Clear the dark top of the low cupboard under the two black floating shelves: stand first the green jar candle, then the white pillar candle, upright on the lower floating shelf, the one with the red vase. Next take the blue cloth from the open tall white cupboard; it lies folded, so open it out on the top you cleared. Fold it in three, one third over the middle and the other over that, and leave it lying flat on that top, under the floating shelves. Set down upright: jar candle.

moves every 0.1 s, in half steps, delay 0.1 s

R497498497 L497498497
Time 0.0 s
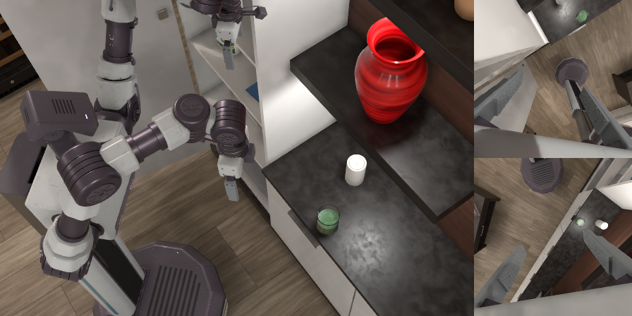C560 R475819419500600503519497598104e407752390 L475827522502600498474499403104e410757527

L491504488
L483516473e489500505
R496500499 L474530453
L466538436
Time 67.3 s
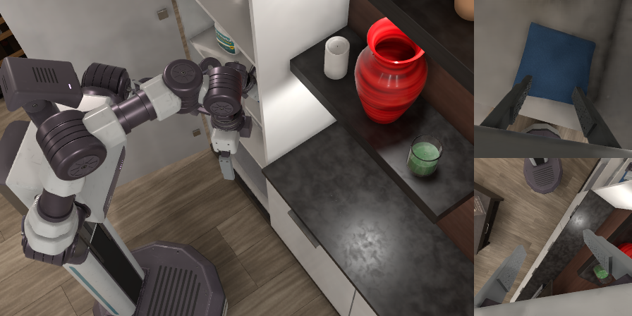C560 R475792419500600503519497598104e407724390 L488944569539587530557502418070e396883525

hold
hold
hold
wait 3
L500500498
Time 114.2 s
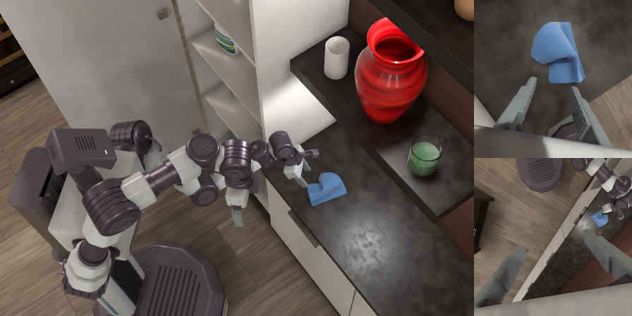C560 R475857419500600503519497598104e407790390 L524994509538592488469501405055e433949479

hold
L497498503
hold
hold
hold
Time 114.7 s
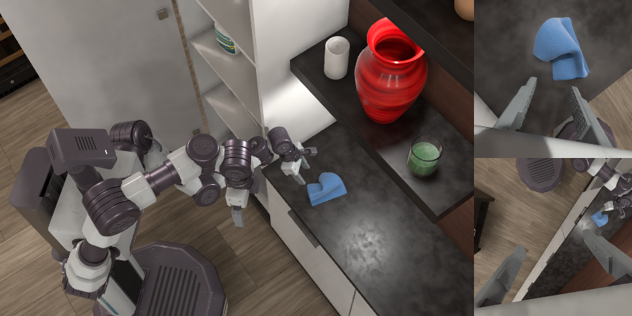C560 R475857419500600503519497598104e407790390 L524995510538592487466501406055e433949479

L500498492500494502481
L502498483501486506500
L506500474500480510500
L507502469501476514500
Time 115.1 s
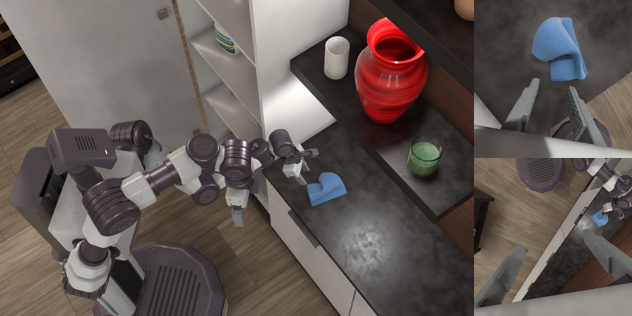C560 R475857419500600503519497598104e407790390 L524995508536593490472501404042e433949480

L507502468501474514500
L505502468501472514500
L504502466501472514500
L506502466501472514500
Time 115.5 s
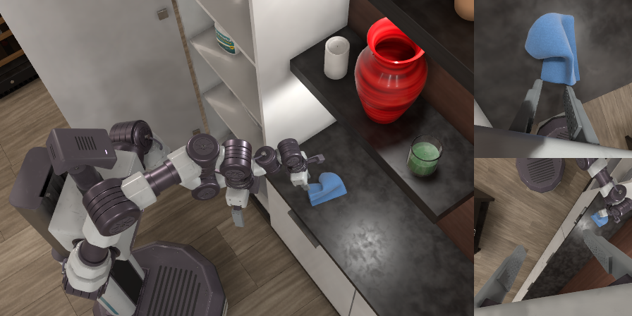C560 R475857419500600503519497598104e407790390 L525996501526596498492500400036e435948485

L506504466499474515500
L505508470499474515500
L505520476500482510500
L502532483
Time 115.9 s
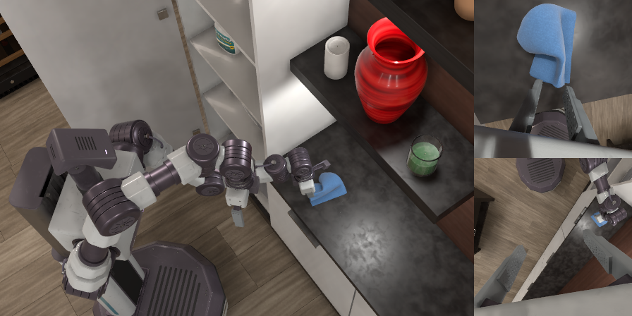C560 R475857419500600503519497598104e407790390 L526999496517599502510500400036e440945486

L502532489
L501524494
L499510496
hold
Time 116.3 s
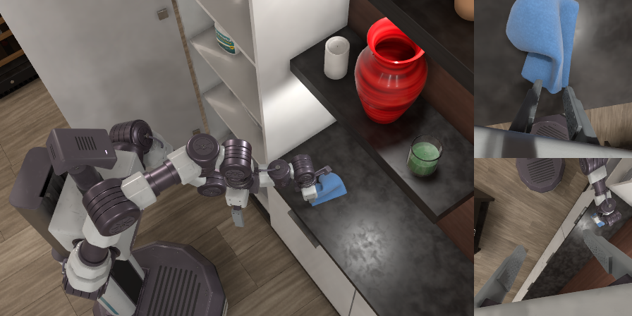C560 R475857419500600503519497598104e407790390 L526999494517599502510500400036e441944485

L498498499
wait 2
L500498500
L502500500500500500492
L502502500
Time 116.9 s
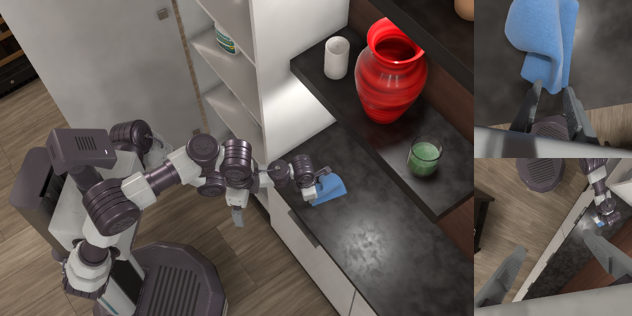C560 R475857419500600503519497598104e407790390 L526999494517599502510500400036e441945485

L502502500500500500485
L500502500
L500500500500500500490
L498500499
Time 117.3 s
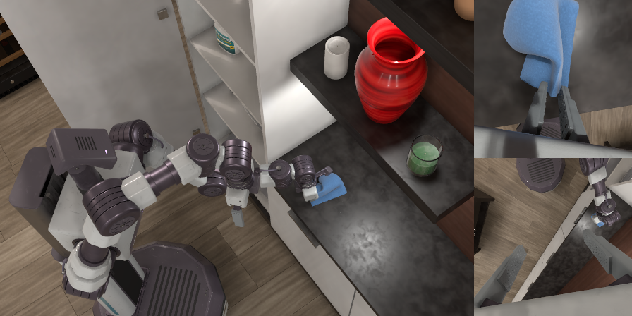C560 R475857419500600503519497598104e407790390 L527999495517599502510500400019e442944484

L500500498502500500492
L498502499
hold
L498500499
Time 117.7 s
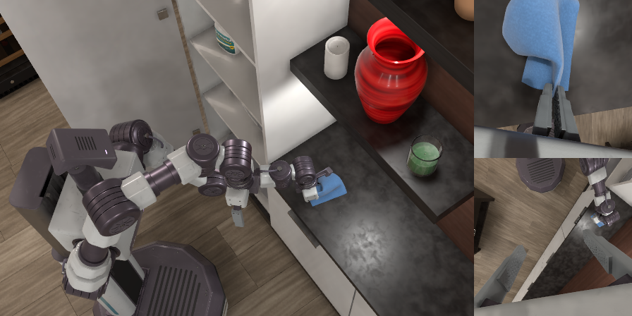C560 R475857419500600503519497598104e407790390 L527999494517599503510501400006e442944485

hold
hold
hold
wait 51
L498486499
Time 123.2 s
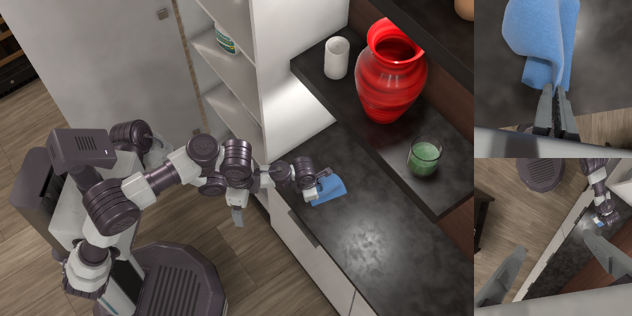C560 R475857419500600503519497598104e407790390 L527999494517599503510501400006e442944485

L498472499498500499500
L498456499
L498446499
L498442499
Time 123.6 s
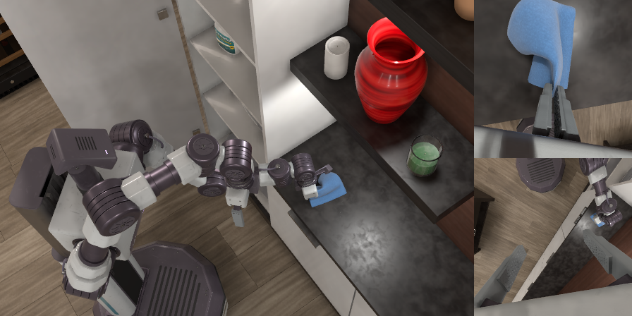C560 R475857419500600503519497598104e407790390 L527999494517598501510500400006e441944485

L498442500
L498442499
L500442498
L500454498
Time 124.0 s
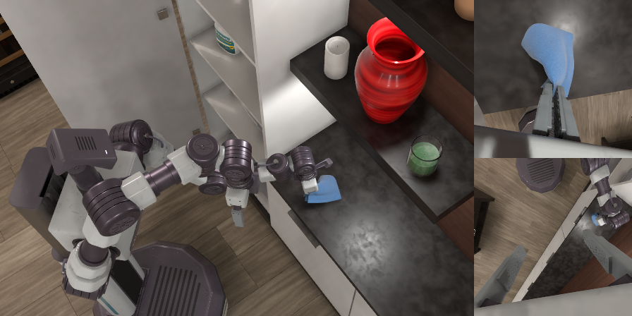C560 R475857419500600503519497598104e407790390 L527988494517598501510500400006e442943486

L500468500
L498484499
hold
hold
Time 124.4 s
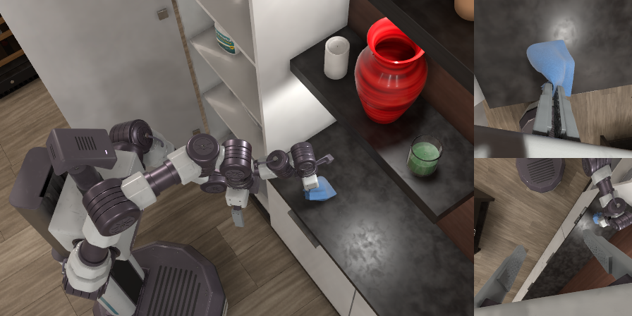C560 R475857419500600503519497598104e407790390 L527984494517598501510500400006e443942486

hold
hold
hold
hold
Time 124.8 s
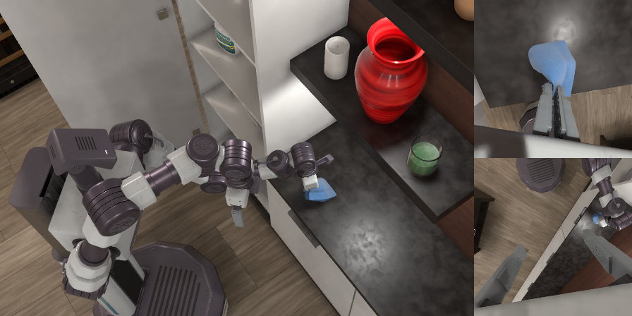C560 R475857419500600503519497598104e407790390 L527984494517599501510500400006e443942486

hold
hold
hold
hold
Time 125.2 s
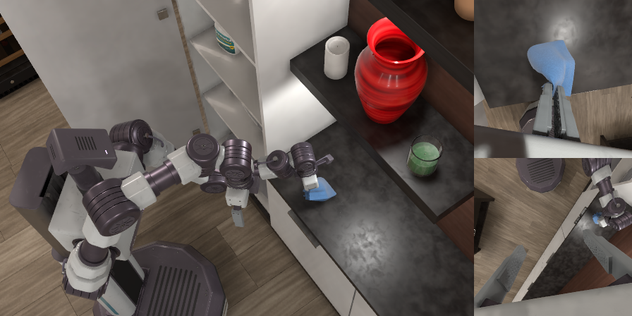C560 R475857419500600503519497598104e407790390 L527984494517599501510500400006e443942486

hold
hold
R501514496503508497460 L499496496500498500500
R509532494508516492460 L501492494
R516550488512522489460 L502488489500496500500
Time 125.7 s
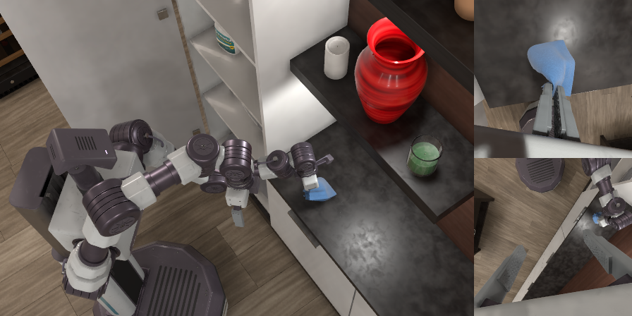C560 R476859419501600504522496597100e408790386 L527984494517599501511500401006e444942486

R521560485515528486460 L503486487500494498500
R521564487517530484460 L503486487500494498500
R521564487517532484460 L503488489500494500500
R521562487517532484461 L503488489500494500500
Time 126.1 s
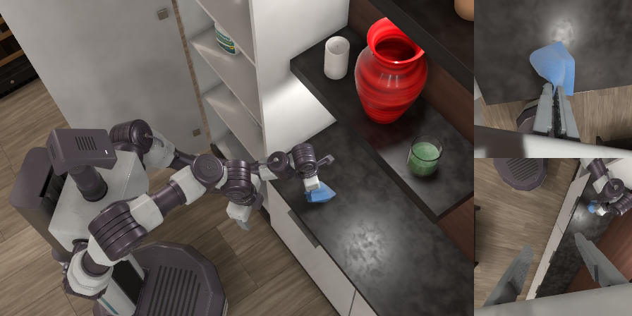C560 R481871417513598513539483590065e414792371 L528982492518598502514499401006e445942486

R523564486517530484500 L503488489500494500500
R523564486517530484500 L503486487500496500500
R523562484515530486500 L503486487500494500500
R523562484517532486500 L501486487500494500500
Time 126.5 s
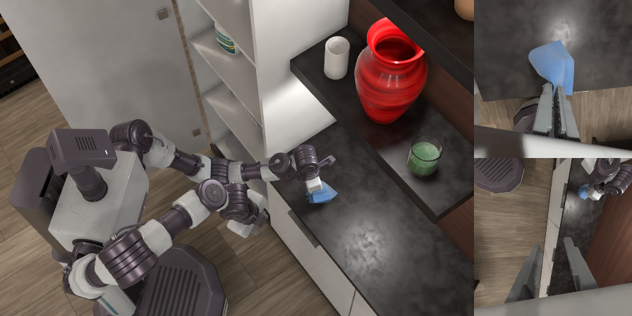C560 R485883414525595518553471579033e418796363 L529980490517598502517499402006e446941485

R523562486517532484500 L501488487500494500500
R522560489517530484500 L503486487500494500500
R522560490515530484500 L503486487
R519558495518530488500e536536485 L503486487500496498500
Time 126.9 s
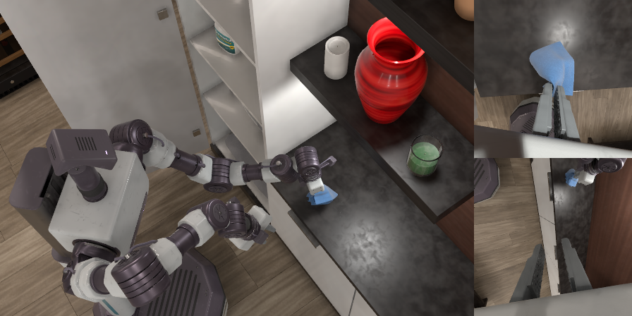C560 R491897411541589522566455560030e425804354 L529978487517599503522499402006e448939485

R516556500522528490500 L503488487500494498500
R512552507528524495500 L503488487500494500500
R511550512531520499500e546572452 L503486487500494500500
R512548516533520498500 L503486487500494500500
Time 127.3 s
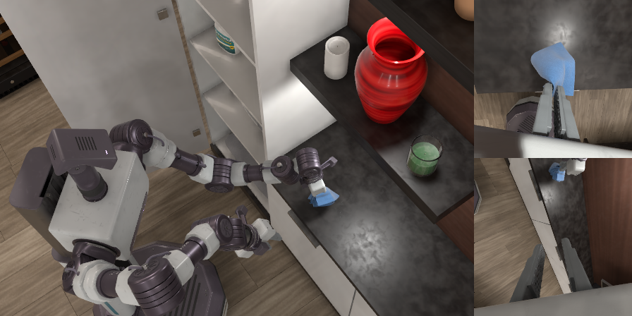C560 R495908412550582527573443539030e433814348 L530976485517598504525499403006e449938484

R511548518533520498500 L503486487500494500500
R509546520533520498500 L503488487500494500500
R509544520533520498500 L502488489500494500500
R509544520533520498500 L503488487500494500500
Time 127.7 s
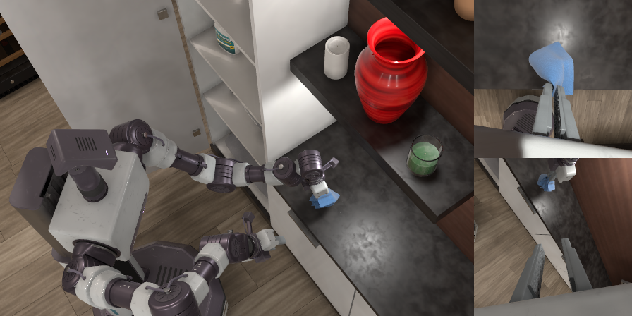C560 R498918416555575538576437514030e440828341 L531973482517598505530499405006e451937484

R511546518533520500500 L503486487500494500500
R511546520533520500500 L503488487500494500500
R511544520533520498500 L503488489
R511542518533520498500 L503488489500496500500
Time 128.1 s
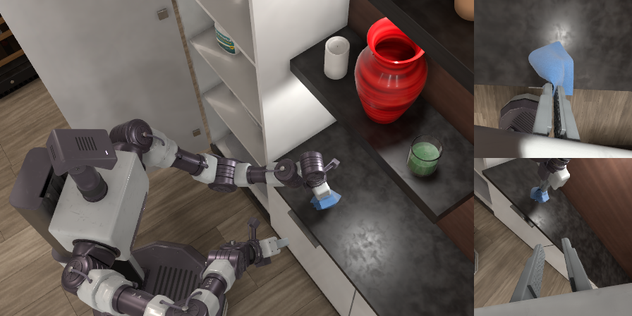C560 R500928420561565545576436489030e444845336 L532971480517598505534499406006e452935483

R511542518533520498500e511594479 L503486487500494498500
R512544516533520498500 L503486487501494498500
R511546518533520500500 L503486487500494500500
R511544518533520500500 L502486489500494500500
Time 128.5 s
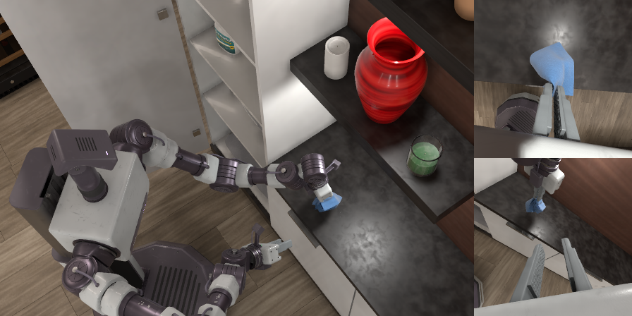C560 R503936423567555549573440467030e446859333 L533970478517598506536499407006e453935482

R511544518533520498500 L501488487500494500500
R511544518533520498500 L502488489500494500500
R513544521533520498500 L503486489500494500500
R517542529534518498500 L503486487500494500500
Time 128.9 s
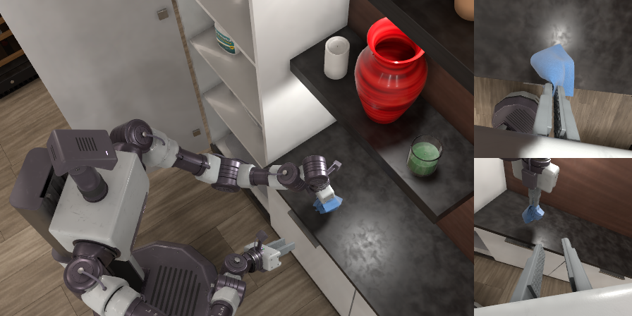C560 R506946427575543550566452442030e445886333 L533967475517598507541499409006e456933481

R519544537534516498500e493598541 L503486487500494500500
R522544546536512497500 L502486489500494500500
R524542556537508499500 L502488489
R525542562539506499500 L502490489500494500500
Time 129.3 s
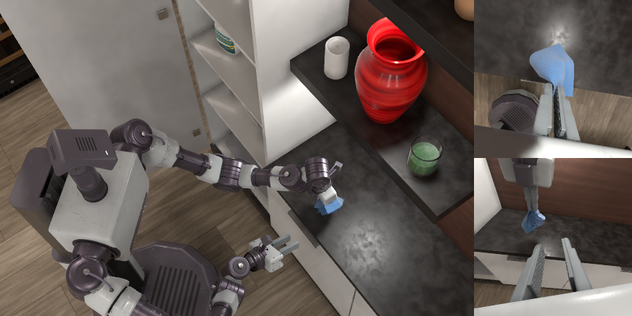C560 R510954433581532550559465427030e444900339 L534965473516598508544500410006e457931480

R528542563539506499500 L503488487500494500500
R528544563537508499500 L503486487500494500500
R525540562537508499500 L503486487500494498500
R519530551531506499500 L502488489
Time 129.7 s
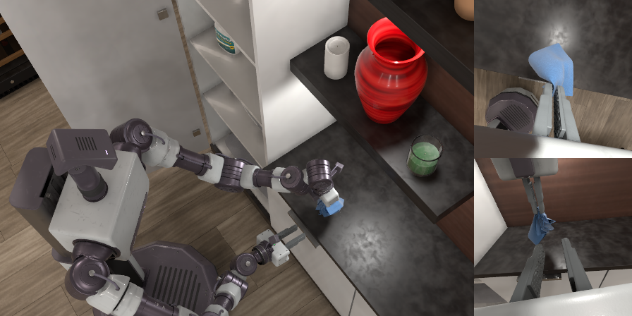C560 R517965447584517552554488417030e440922358 L535963470516598508548500412006e459929479

R510520535520504499500
R506506517 L497494497500498500500
hold
hold
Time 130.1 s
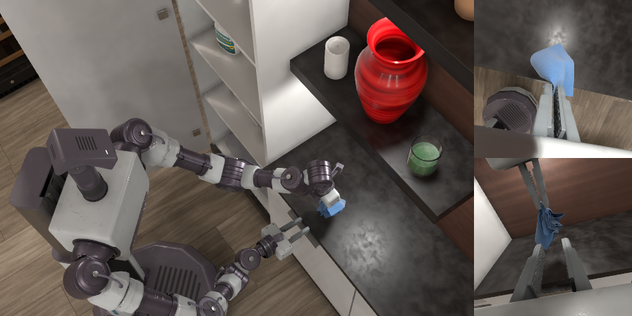C560 R520969453585510551552498415030e437927366 L535962469516598508550499413006e459928478

hold
hold
hold
R496496501
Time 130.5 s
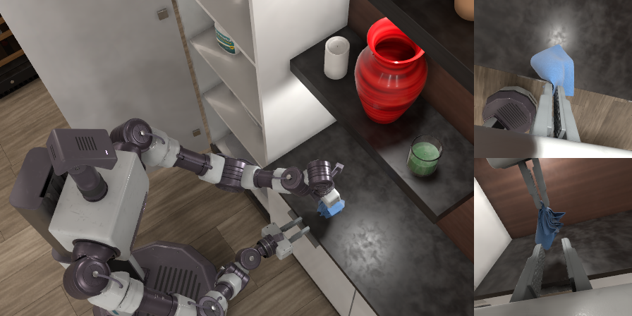C560 R520969453585510552552498415030e437927366 L535962469516598508550499413006e459928478

hold
L498498499
hold
hold
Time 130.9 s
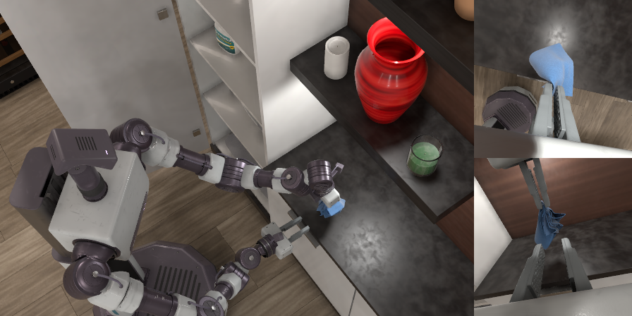C560 R519969453585510552552498415030e437927366 L535962469516598508550499413006e459928478

hold
hold
hold
hold
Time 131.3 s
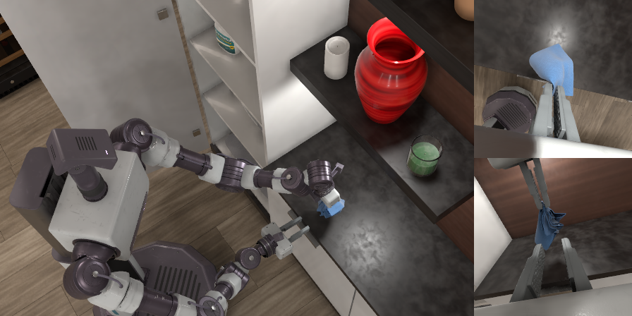C560 R519969453585510552552498415030e437927366 L535962469516598508550499413006e459928478

hold
hold
hold
hold
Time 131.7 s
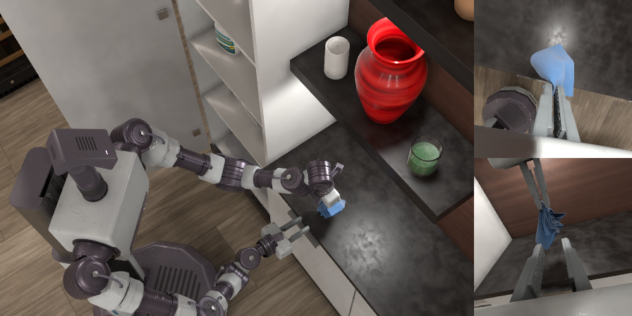C560 R519969453585510552552498415030e437927366 L535962469516598508550499413006e459928478

R506500501502500500489
R514502505
R521504509
R528504512
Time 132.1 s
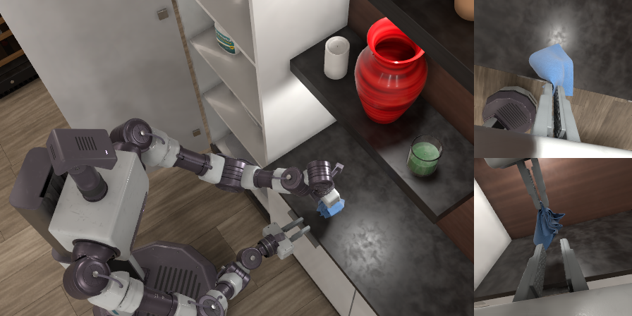C560 R521969454585510552552498415019e438928369 L535962469516598508550499413006e459928478

R530504511
R528502514
R528502514
R528502514
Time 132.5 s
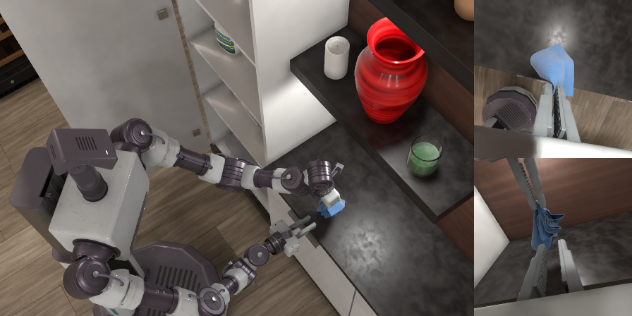C560 R528971457585510552552498415019e438928376 L535962469516598508550499413006e459928478

R527502516
R525502517
R520502516
R513500509
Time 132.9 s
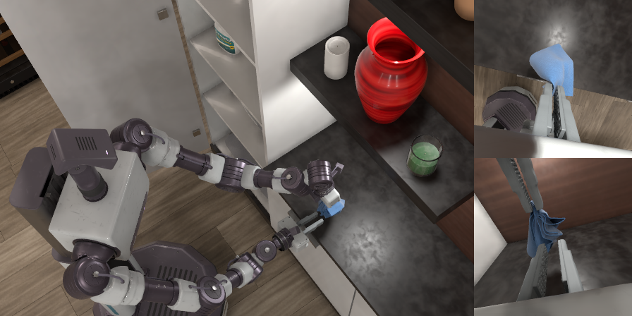C560 R533971460585510552552498415019e438928382 L535962469516598508550499413006e459928478

R505498503
hold
hold
hold
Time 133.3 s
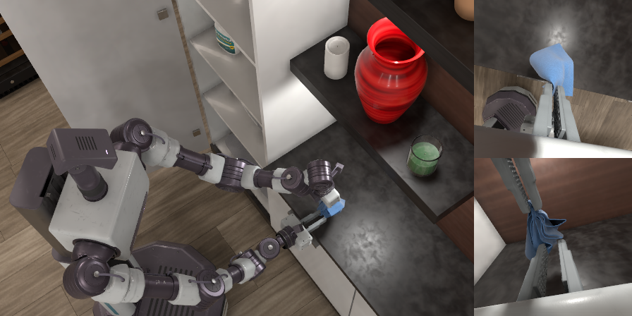C560 R535972461585510552552499415019e438928386 L535962469516598508550499413006e459928478

R498496499
hold
R498494499
hold
hold
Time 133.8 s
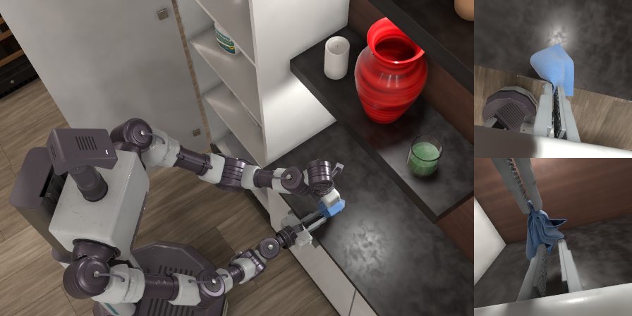C560 R535972461585510552552498415019e438928386 L535962469516598508550499413006e459928478

hold
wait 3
R500496500
R503494503500500500490
R503494505500500500490
